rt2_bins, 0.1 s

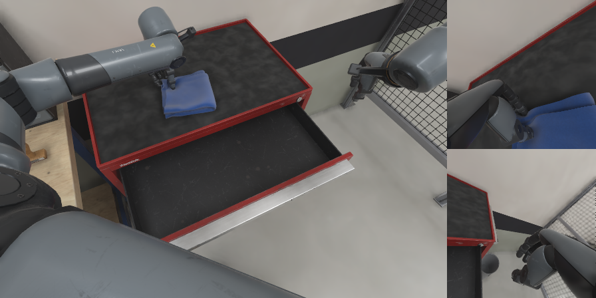R 635 -141 1093, 14 1 -99, 99 6 14, 25, tips 17 26 124, 25 68 125, 6 67 125, -14 68 121. L 612 398 977, -11 -17 -98, -50 -84 20, 18, tips 16 -14 124, 24 -48 124, 6 -49 124, -13 -47 121. Camera 115 23 1501, 50 18 -84, 34 -94 0

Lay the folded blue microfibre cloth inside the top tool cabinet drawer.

0 128 128 128 128 128 128 188 128 128 128 128 128 128 128 128 128 128 128 128 128 128 128 128 128 128 255 128 123 127 128 131 127 128 129 127 128 128 128
